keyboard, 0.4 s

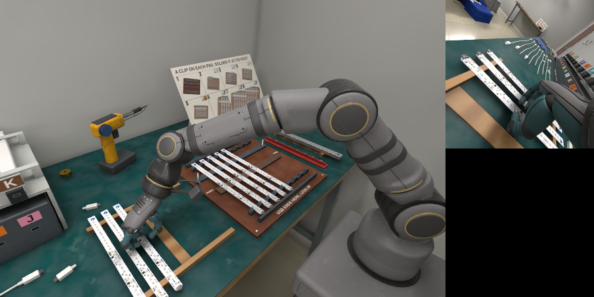R -158 444 337, 0 100 0, -73 0 -68, 10, tips 14 23 91, 15 56 91, 5 36 62. Base. Camera 450, 1 52 85, 100 -2 0

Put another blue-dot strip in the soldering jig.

> f1 x2 thumb 0 3 -1 index 1 -2 -1
